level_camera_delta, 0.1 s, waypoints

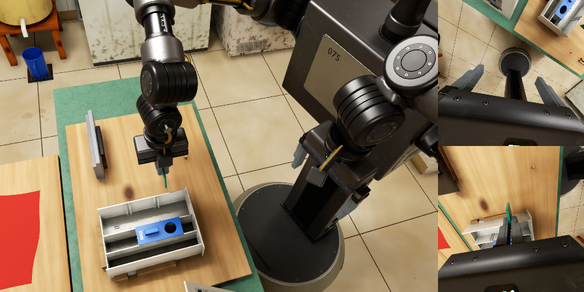R -64 777 476, 0 100 0, 95 0 30, 4. L 236 577 333, 0 100 0, -57 0 82, 110. Base. Camera 909, 7 81 58, 100 -9 0

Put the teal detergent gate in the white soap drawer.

R501502473500500500496 L500500501 B500500500
